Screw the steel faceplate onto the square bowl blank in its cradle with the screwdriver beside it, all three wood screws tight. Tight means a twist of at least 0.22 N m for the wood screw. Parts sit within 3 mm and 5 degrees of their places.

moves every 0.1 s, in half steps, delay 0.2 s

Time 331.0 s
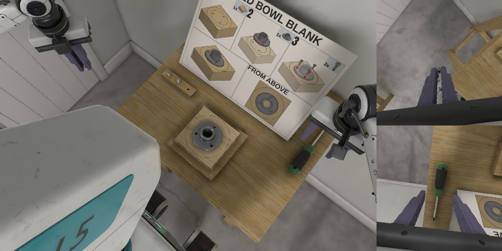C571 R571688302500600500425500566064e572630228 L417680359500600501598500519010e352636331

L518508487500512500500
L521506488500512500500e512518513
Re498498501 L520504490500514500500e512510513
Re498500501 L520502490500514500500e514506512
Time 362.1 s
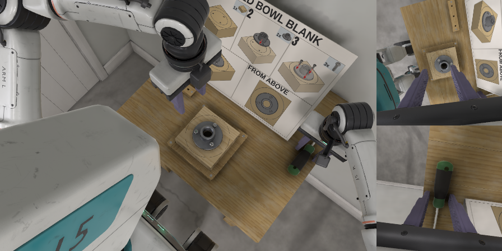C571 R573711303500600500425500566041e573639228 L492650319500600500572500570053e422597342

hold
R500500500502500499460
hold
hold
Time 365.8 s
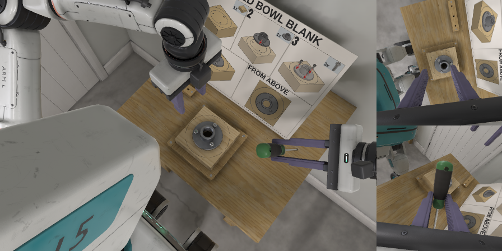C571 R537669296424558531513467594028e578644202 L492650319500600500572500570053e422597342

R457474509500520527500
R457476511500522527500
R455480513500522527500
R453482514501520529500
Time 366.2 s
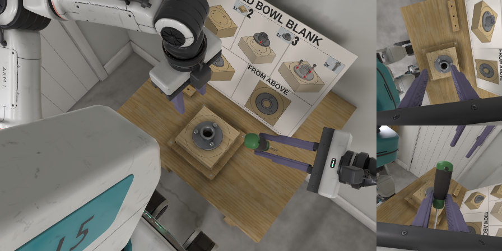C571 R529664298420544542532472591028e578646197 L492650319500600500572500570053e422598342

R454482515501520529500
R456484517500520527500
R454484515500520527500
R454484515500522527500
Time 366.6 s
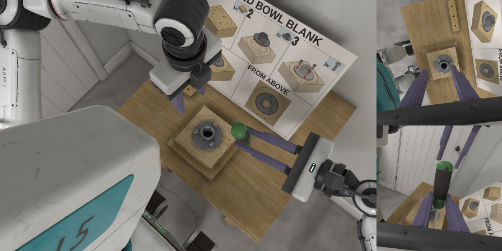C571 R518660301421526555551481584028e577649190 L492650319500600500572500570053e422597342

R454486515500522527500
R454488515499520526500
R462490512500514520500
R474494509500510514500
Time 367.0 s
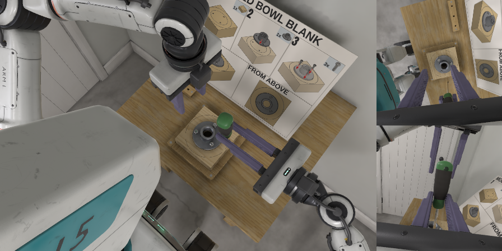C571 R507657306428509569568495573028e576654187 L492650319500600500572500570053e422597342

R489498505500506507500
R497500502500502503500
hold
hold
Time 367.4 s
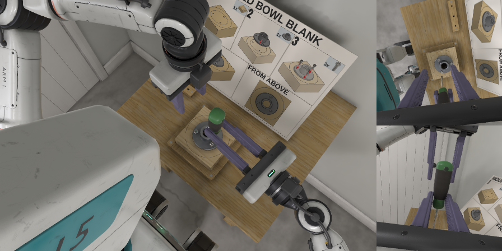C571 R504656307431504572572500569028e576656187 L492650319500600500572500570053e422597342

L510502490500498500500
L521502478500498500497
L531500468500496503500
L538498463
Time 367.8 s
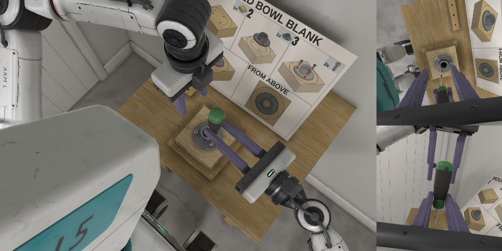C571 R503656307431504572572500569028e576656187 L494651317500600500571500570053e425597341

L542498460500496500497
L541500461500496500497
L534500468501496502500
L524500478
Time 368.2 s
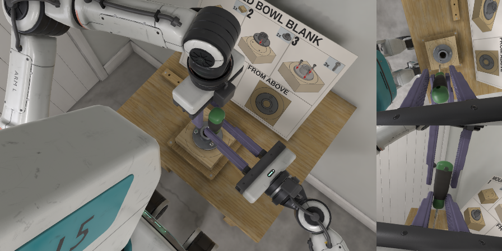C571 R503656307431504572572500569028e576656187 L503650308498600500569501572047e435595335

L511500487
Le499494496
L500500500
hold
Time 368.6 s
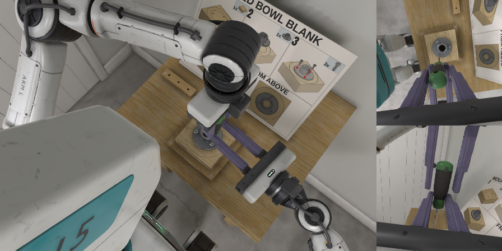C571 R503656307431504572572500569028e576656187 L506650305497600501568501573047e439594333

L500500500500500500460
L500500500500500500460
L500500500500500500460
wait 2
L501500502500500500467
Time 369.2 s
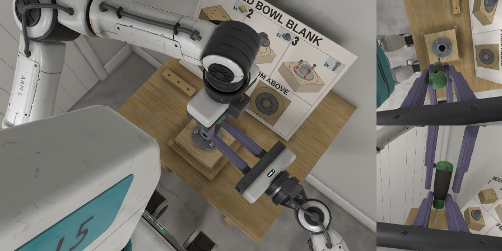C571 R504656307431504572572500569028e576656187 L506650305497600501568501573038e439594333

hold
hold
L500500500
hold
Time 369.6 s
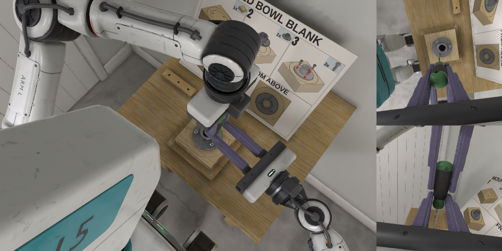C571 R504656307431504572572501569028e576656187 L506650305497600500568502573032e439594333

hold
hold
R499500498500500500518
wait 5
R508498494500500500471
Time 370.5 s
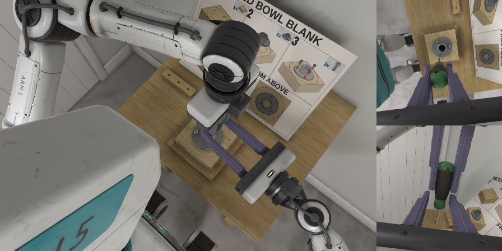C571 R503656307431504572572501569046e576656187 L506650305497600501568501573032e439594333

R524496483
R533496471
R538496463502500499515e489488451
R537500459
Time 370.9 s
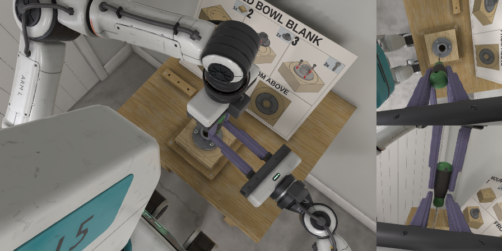C571 R507655303431504572572501569028e575656183 L507650304499600499568501573032e439594333

R528508460497500500500
R518522463493500497500
R508526470495500496500
R501536474497498495500
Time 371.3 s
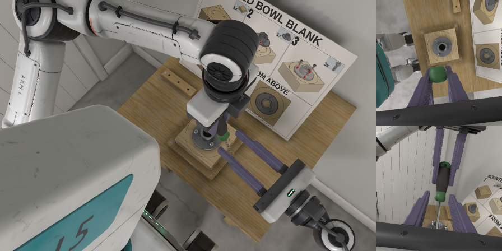C571 R513657295431506572573501569046e572653172 L506650305497600500568501573031e439594333

R499544478497498495500
R498552480495500496500
R495560479495500496500
R489570478
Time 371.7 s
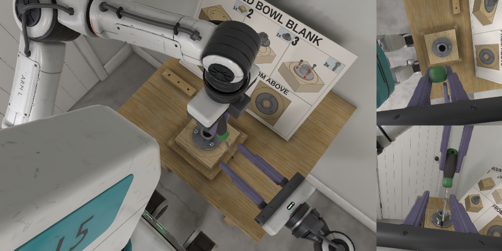C571 R513667290431510572572500569046e570653167 L506650305497600501568501573031e439594333

R484580477497500495500
R480588475497500495500
R476592473495500496500
R475586476495500496500
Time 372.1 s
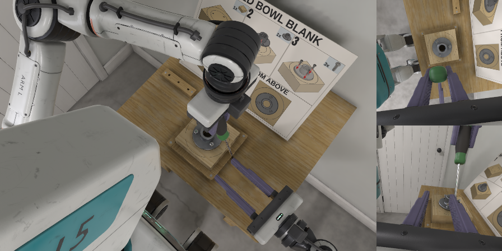C571 R510684285432514572572500569046e568656165 L506650305497600501568501573031e439594333

R477568482
R485542489
R492518496
Re505492504
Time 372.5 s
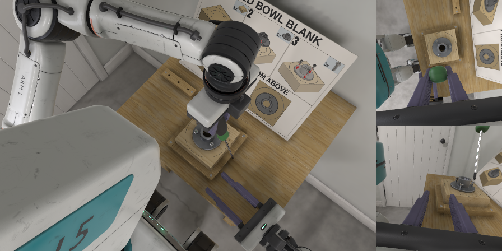C571 R505699281432516571572500569046e566661164 L506650305497600501568501573031e439594333

hold
R502500499499500498500
hold
R500500500
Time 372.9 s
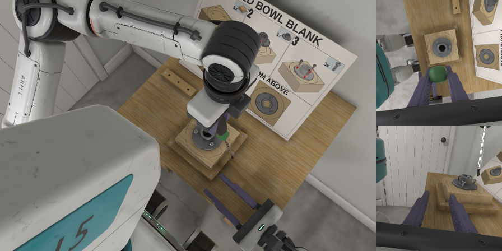C571 R505699281432517571572500569046e567660165 L506650305497600501568501573031e439594333

R507492503500500500460
R520478503500500500460
R531466505500500500460
R536456509500498500464
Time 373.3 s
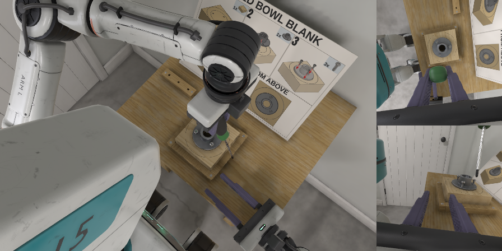C571 R507697281432517571572500569036e567659164 L506650305497600501568501573031e439594333

R539452514
R539456516
R534460523
R525464529
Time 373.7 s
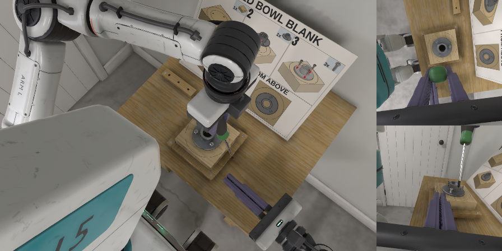C571 R515687284431517571572500570002e568655164 L506650305497600501568501573031e439594333

R515470531
R509478533
R499488530
R489496523
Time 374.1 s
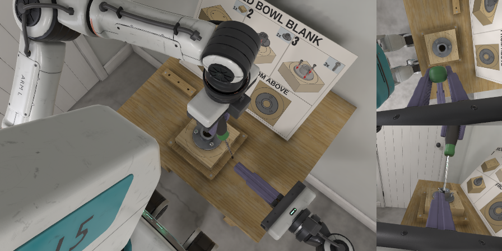C571 R519681290431517570572500570000e570655169 L506650305497600501568501573031e439594333

R482498520500502500500
R481500518
R481502518
R480500520
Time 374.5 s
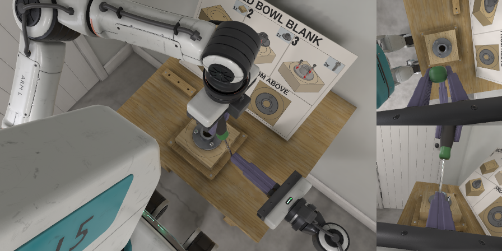C571 R516680295432518571572500569000e572657173 L505650305496600502568501573031e439593332

R480498520
R480498520
R478498518
R479500515
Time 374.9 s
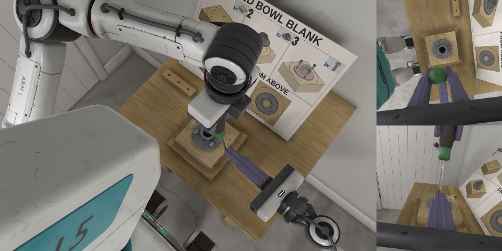C571 R512680299432518571572500569000e573659178 L505650305496600502568501573032e439593332

R480500514
R483500514
R485498510
R490498507
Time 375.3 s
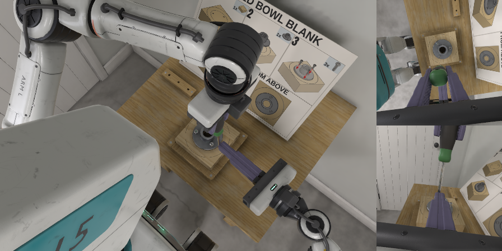C571 R509680302432517571572500569000e574660182 L505650305496600502568501573032e440593332

R492498506
hold
hold
hold
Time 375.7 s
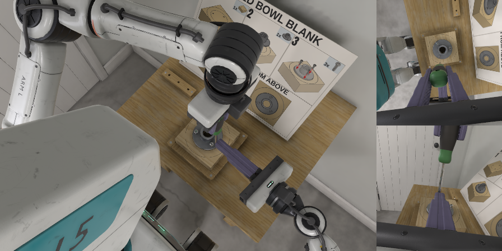C571 R508680303432517571572500569000e574660183 L505650305496600502568501573031e440593332

R493498505
R489498508
R487498509
R489498508
R490498507
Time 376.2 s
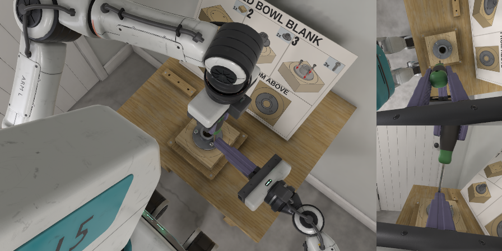C571 R506680305432517571572500569000e574660185 L505650305495600502568501573032e440593332

R492500506
hold
hold
hold
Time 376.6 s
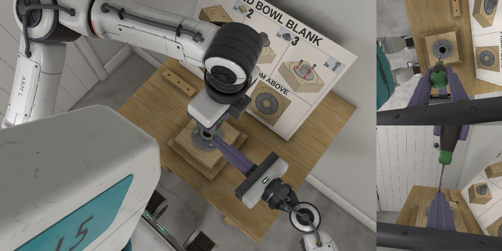C571 R505680306432517571572500569000e574661186 L505650305495600502568501573031e440593332

R495498503
hold
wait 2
R504498495
R510500490
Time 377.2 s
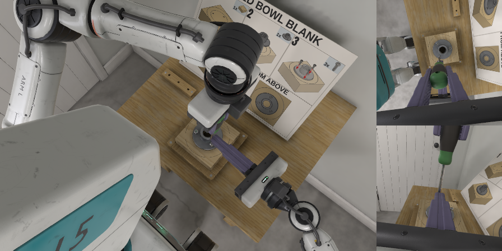C571 R505680306432517571572500569000e574661187 L505650305495600502568501573031e440593332

R517500483
R522500479
R516498484
hold
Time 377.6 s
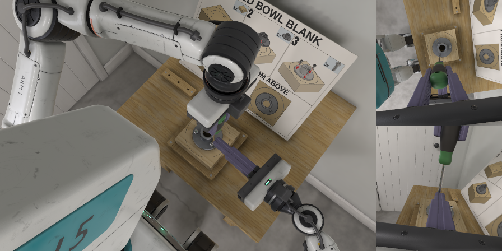C571 R508680303432517571572500569000e574660182 L506650305498600500568501573031e439594333

hold
hold
R503506488 L500502503
R507512473 L501504504
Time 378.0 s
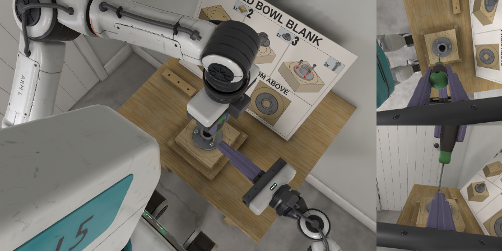C571 R509680302432517571572500569000e573660181 L506650305497600501568501573031e439594333

R507516458 L500508503499502498500
R507522451 L497510502
R503528453 L495508503499502498500
R499534461 L497508502500504500500
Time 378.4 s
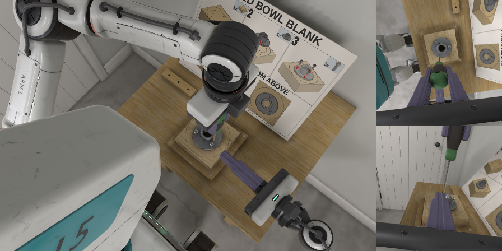C571 R511684293432517571572500569000e571659173 L506652306498600500569501572031e438595334

R489536468 L497510502
R483536473 L498510501502502499500
R480540475 L497508502500502497500
R479542478e495506493 L497508502499502498500
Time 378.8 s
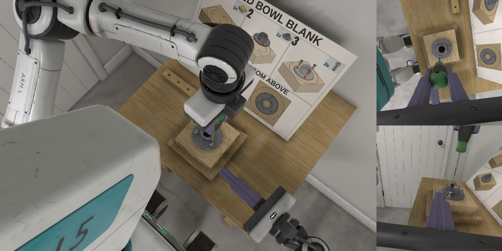C571 R509691286432517571572500569000e568660167 L505654306499600500570501571031e437596335

R481534484 L498506504
R486524488 L500504503500502500500
R493514493 L498502501
hold
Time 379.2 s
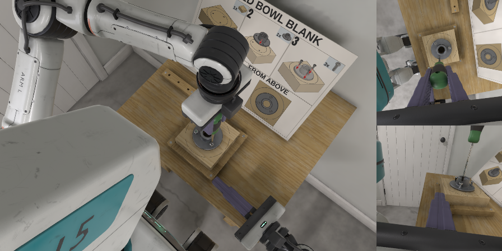C571 R505699282432517571572500569000e567661165 L505656307500600500571500570031e436597336

L500500500
hold
hold
L499500496
L500502493
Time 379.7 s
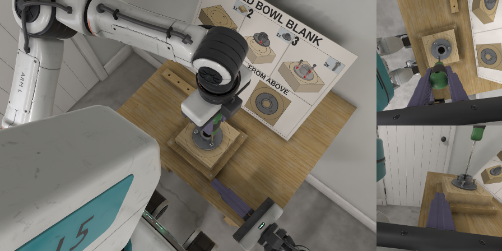C571 R505699282432517571572500569000e567661165 L504656307500600500572500570031e436597336

L501504494
L502504499
hold
hold
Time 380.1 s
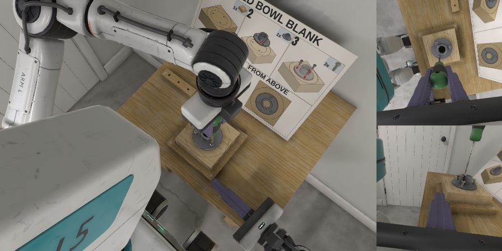C571 R505699282432517571572500569000e567661165 L505657306500600500572500570031e437597336

hold
L500502500
L500506500
L498508501
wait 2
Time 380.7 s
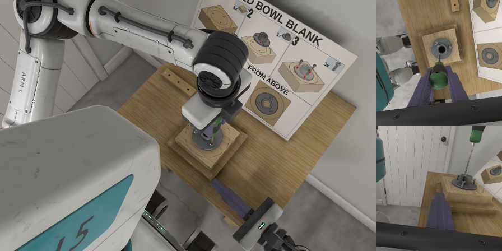C571 R505699282432517571572500569000e567661165 L505657306500600500572500570031e436597337

L500508500
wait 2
L498508501500544500500
L498508501500588500500e508522514
L500508503498602501500e508524514
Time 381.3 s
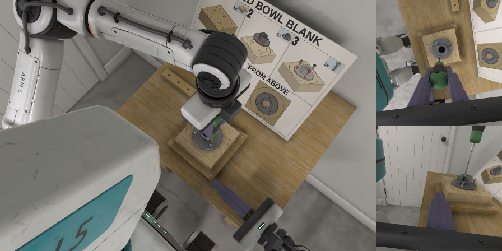C571 R505699282432517571572500569000e567661165 L504657306500600500575500567031e437598337

L501508502498602501500
L500508500500604500500
L499508498500604500500
L499506498500604500500
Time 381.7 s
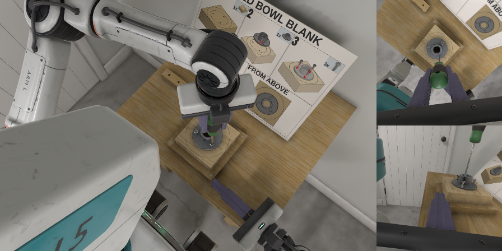C571 R505699282432517571572500569000e567661165 L504657306500600500600500496031e439604340

L499506498500596500500e509522509
L502506499498564501500
hold
hold
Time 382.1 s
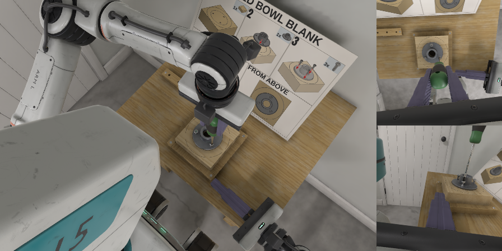C571 R505699282432517571572500569000e567661165 L504658306500600501574501433031e441608342

L499506498
L499506498499512498500
L499506498499548498500e498508504
L500506500498586501500e498502501
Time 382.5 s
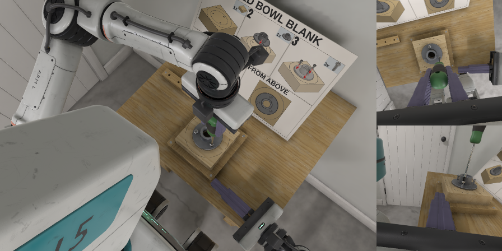C571 R505699282432517571572500569000e567661165 L504658306500600501571501430031e441608342

R500500500 L500506500498604501500
L499506498498608501500e498500501
L500506497498608501500
L500506497498606501500e501502502
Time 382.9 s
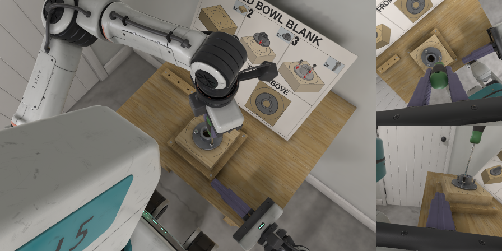C571 R505699282432517571572500569000e567661165 L504658306500600501517501401031e441608342

L500506497498608501500e498500501
L500506497498608501500e500506503
L499506498498608501500e498502501
L499506498498608501500
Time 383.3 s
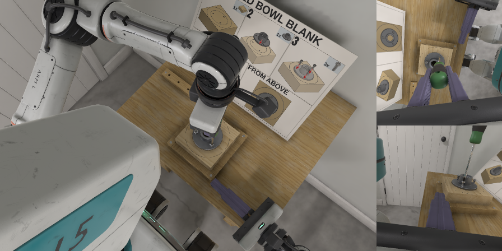C571 R505699282432517571572500569000e567661165 L504658306500600501442501418031e441608342

L499506498498608501500e500504503
L499506498498608501500e500500500
L500506497498608501500e500502500
L500506497498608501500e503502500
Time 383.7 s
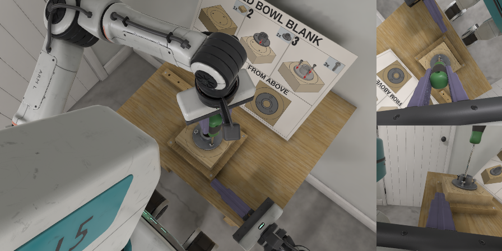C571 R505699282432517571572500569000e567661165 L505658306501600501401501483031e441608342

L499506496498606501500e504506502
L498506497498608501500e500502500
L499506498498608501500
L499506498498608501500e501502502
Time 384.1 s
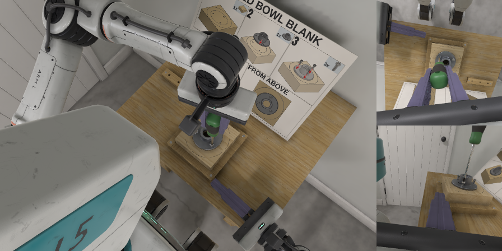C571 R505699282432517571572500569000e567661165 L505658306501600500418500557031e441608342

L499506498500608503500e500498500
L499506498500600500500
L499506498500564500500
hold
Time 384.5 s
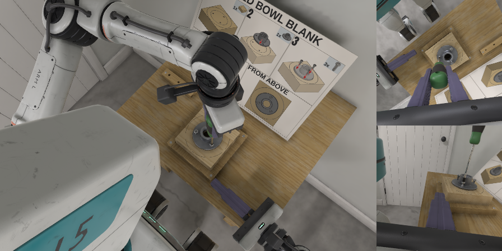C571 R505699282432517571572500569000e567661165 L505658306500600500482500598031e441610342

L500506500500508503500
hold
hold
L497500500500504500500
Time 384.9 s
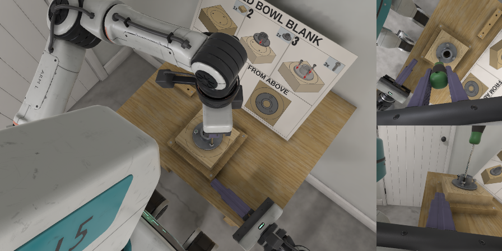C571 R505699282432517571572500569000e567661165 L505658306500600500500500600031e442611342

L498494501500502500500
L500490500500492500500
L500486500500474500500
L500490500500442500500e493474490
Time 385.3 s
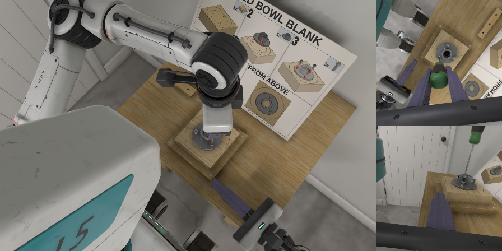C571 R505699282432517571572500569000e567661165 L505658306500600499499501600031e442610342

L501500502500412500500e489472491
L501500502500400500500
L498500501500400500500e490476490
L500500500500400500500
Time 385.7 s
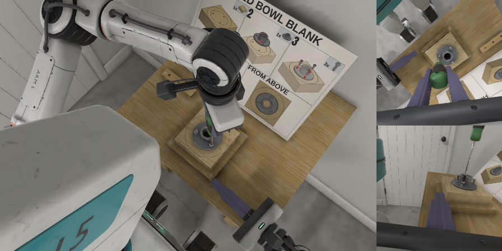C571 R505699282432517571572500569000e567661165 L505656306500600500450500587031e440606341

L499498498500398500500e489474488
L499500498500398500500
L497500500500398500500e488472487
L498500501500398500500
